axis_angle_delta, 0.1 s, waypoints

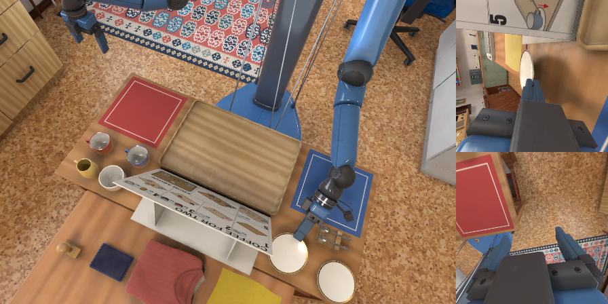R 421 -601 178, 0 0 -100, 0 -100 0, 94. L 714 295 66, 81 -16 -57, -56 11 -82, 3. Base. Camera 937 87 926, -41 -11 -91, -40 91 7

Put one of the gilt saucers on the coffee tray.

right position: 0.0 0.0 0.0
left position: 0.0 0.0 0.1; rotation: -0.12 -0.98 -0.13 0.2; gripper: 0.0
